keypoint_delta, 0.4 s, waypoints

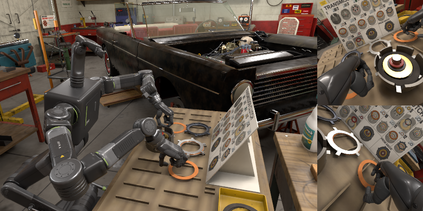R 41 609 770, 0 100 0, 100 0 0, 22, tips 16 21 106, 17 72 108, 6 43 74, -10 40 66, -22 39 59. L 15 586 1054, -8 95 -29, -96 0 28, 0, tips 17 -40 106, 19 -50 107, 7 -44 68, -10 -41 60, -21 -41 55. Base. Camera 642, -1 40 92, 100 3 0

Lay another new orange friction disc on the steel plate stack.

R530486498496500507505500495t500500501i500499500m500500499r500500500l500500499 L500500500500500500500500500t501498499i500501499m500500501r499501501l500500500 B500500500
